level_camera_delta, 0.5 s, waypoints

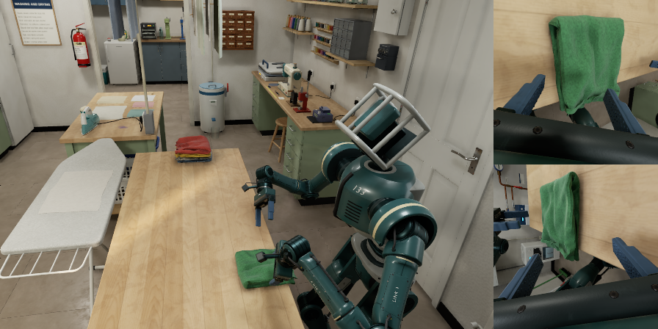R 91 822 1112, -2 60 -80, -39 73 56, 100. L 112 817 841, -21 84 49, 13 -48 87, 85. Base. Camera 1790, 1 46 89, 100 -2 0

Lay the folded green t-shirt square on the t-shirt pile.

R581524444494496500500 L595531507543499512500 B500500500
